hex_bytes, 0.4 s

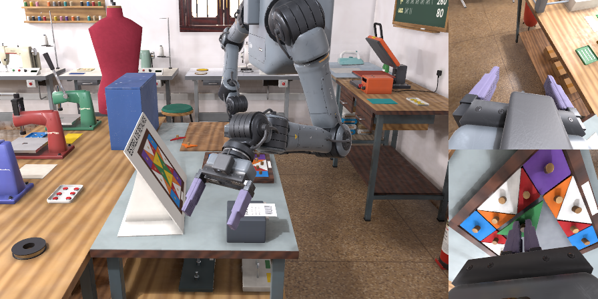R 51 596 1587, 1 100 1, 88 0 -48, 11. L -29 394 710, -39 64 -66, -86 0 51, 94. Base. Camera 1489, 0 34 94, 100 0 0

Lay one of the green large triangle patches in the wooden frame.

81B7F58C2800800800FFF800800800800800800000800800800
